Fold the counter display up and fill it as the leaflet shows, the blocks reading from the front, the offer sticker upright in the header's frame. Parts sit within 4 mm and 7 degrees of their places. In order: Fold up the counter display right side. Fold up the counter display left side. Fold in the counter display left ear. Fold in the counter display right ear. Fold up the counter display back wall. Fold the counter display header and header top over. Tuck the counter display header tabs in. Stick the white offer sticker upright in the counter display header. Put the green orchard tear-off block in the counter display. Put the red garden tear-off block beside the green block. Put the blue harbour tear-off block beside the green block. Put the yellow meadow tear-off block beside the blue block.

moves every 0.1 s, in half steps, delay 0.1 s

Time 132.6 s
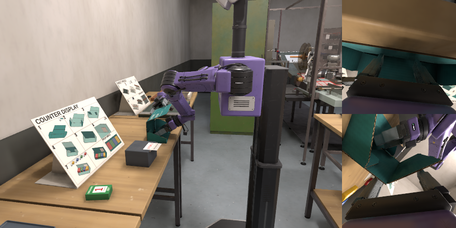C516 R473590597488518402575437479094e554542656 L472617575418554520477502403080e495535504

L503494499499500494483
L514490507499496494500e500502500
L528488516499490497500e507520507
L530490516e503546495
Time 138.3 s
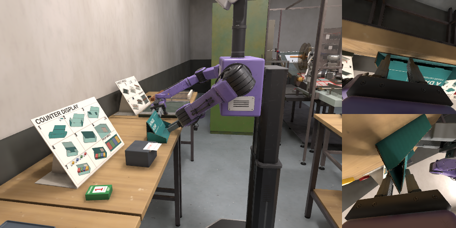C516 R469601598488537408594474477034e551543655 L490617590417554513485502401046e512572504

R492506502506496513490
R494506501503496509500
R497504501
R496502502499500497500
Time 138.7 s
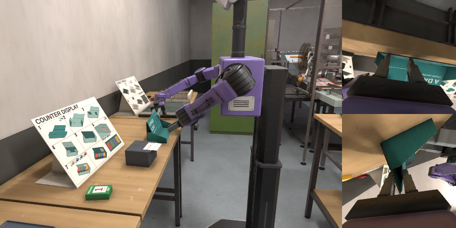C516 R468602598488539409596481479026e550543654 L490617590417554513485502401046e512572504

hold
R496502502499502497505
hold
R497502501500502500497
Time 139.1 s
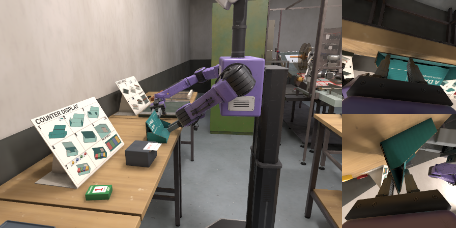C516 R468602598489539408596480479031e550543654 L490617590417554513485502401046e512572504

hold
hold
R496502502499500502500
R496502502499498504500
R494504501500496507500
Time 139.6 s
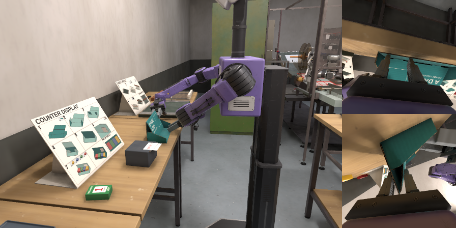C516 R468602598488539409596480479029e550543654 L490617590417554513485502401046e512572504

R494504501502496511496
R494506501501494513500
R494506501502494516496
R494506501501496513500
